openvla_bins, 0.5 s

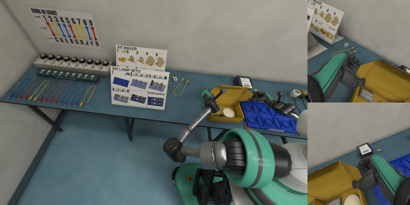R 697 -39 1013, -69 -4 73, 60 -60 53, 44, tips 15 17 124, 21 76 125, 4 77 125, -12 77 122, -27 79 110. L 405 -56 1004, 63 0 78, 60 64 -48, 44, tips 15 -17 124, 21 -76 125, 4 -76 126, -12 -77 121, -28 -79 109. Base. Camera 1746, 5 -57 -82

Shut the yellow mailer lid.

143 132 125 121 113 89 118 128 128 128 128 128 128 128 128 128 128 128 128 128 128 128 113 131 125 118 144 166 119 128 128 128 128 128 128 128 128 128 128 128 128 128 128 128 128 128 128
